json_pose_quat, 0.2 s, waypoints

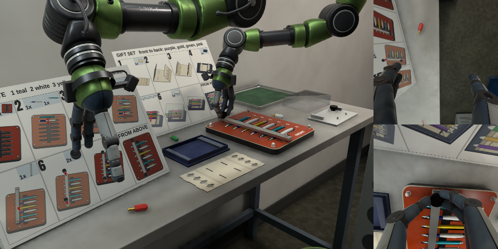R 394 206 58, 1 -4 -100, 21 -98 4, 16, tips 0 -17 145, 12 15 146, -12 17 146. L 120 828 187, 0 0 -100, -99 13 0, 126, tips 0 75 145, 12 -74 147, -12 -74 147. Base. Camera -395 1100 449, 69 -64 -34, -68 -73 -1
{"right": {"position": [0.394, 0.206, 0.058], "rotation": [0.021, 0.994, 0.105, 0.004], "gripper": 0.016, "thumb": [0.000, -0.017, 0.145], "index": [0.012, 0.015, 0.146], "middle": [-0.012, 0.017, 0.146]}, "left": {"position": [0.120, 0.828, 0.187], "rotation": [0.001, 0.659, -0.752, 0.000], "gripper": 0.126, "thumb": [0.000, 0.075, 0.145], "index": [0.012, -0.074, 0.147], "middle": [-0.012, -0.074, 0.147]}, "base": [0.000, 0.000, 0.000]}

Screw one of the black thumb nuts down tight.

{"right": {"position": [0.393, 0.206, 0.060], "rotation": [0.020, 0.998, 0.057, 0.004], "gripper": 0.002, "thumb": [0.000, 0.003, 0.136], "index": [0.012, 0.000, 0.140], "middle": [-0.012, -0.002, 0.138]}}
